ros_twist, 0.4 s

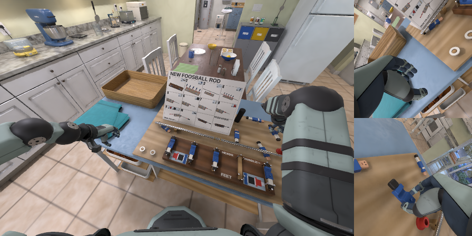R 508 -551 882, 1 0 -100, -7 -100 0, 10, tips 13 23 104, 13 54 105, 6 38 53, -8 36 47. L 438 288 939, -1 0 -100, -94 35 1, 38, tips 12 -14 104, 18 -65 105, 3 -65 105, -10 -65 102. Base. Camera 134 -1 1412, 68 -2 -74, -2 -100 0

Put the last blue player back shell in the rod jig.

right_twist: {linear: {x: -0.168, y: 0.242, z: 0.038}, angular: {x: -0.01, y: -0.04, z: -0.24}}
right_gripper: {position: 0.000}
right_thumb: {thumb_x: 0.000, thumb_y: 0.000, thumb_z: 0.000}
right_index: {index_x: 0.000, index_y: 0.000, index_z: 0.000}
right_middle: {middle_x: 0.000, middle_y: 0.000, middle_z: 0.000}
right_ring: {ring_x: 0.000, ring_y: 0.000, ring_z: 0.000}
left_twist: {linear: {x: 0.000, y: 0.001, z: 0.000}, angular: {x: 0.00, y: 0.00, z: 0.00}}
left_gripper: {position: 0.039}
left_thumb: {thumb_x: 0.000, thumb_y: 0.000, thumb_z: 0.000}
left_index: {index_x: 0.000, index_y: 0.000, index_z: 0.000}
left_middle: {middle_x: 0.000, middle_y: 0.000, middle_z: 0.000}
left_ring: {ring_x: 0.000, ring_y: 0.000, ring_z: 0.000}
cmd_vel: {linear: {x: 0.000, y: 0.000}, angular: {z: 0.000}}
